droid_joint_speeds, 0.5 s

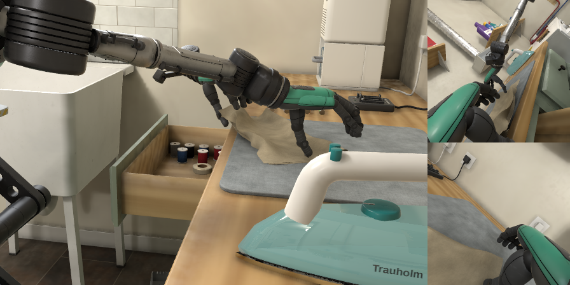R joints 88 -3 -100 53 -157 38 -101, 703 139 216, 44 14 -89, 85 27 46, 73, tips 15 3 124, 21 91 126, 4 91 125, -12 91 122, -27 92 108. L joints -4 60 4 100 133 -44 -91, 502 303 212, 51 -41 -76, -37 69 -62, 81, tips 15 1 124, 21 -95 125, 4 -95 125, -12 -95 121, -28 -96 107. Torso joints 242. Camera 607 -720 471, -13 94 -31, 99 15 3

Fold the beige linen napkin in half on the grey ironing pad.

[0.00, 0.00, 0.00, 0.00, 0.00, 0.00, 0.00, 0.21, 0.000, 0.000, 0.000, 0.000, 0.000, 0.000, 0.000, 0.000, 0.000, 0.000, 0.000, 0.000, 0.000, 0.000, 0.000, 0.00, 0.00, 0.03, 0.01, 0.01, -0.01, 0.03, 0.15, 0.000, 0.000, 0.000, 0.000, 0.000, 0.000, 0.000, 0.000, 0.000, 0.000, 0.000, 0.000, 0.000, 0.000, 0.000, 0.000]
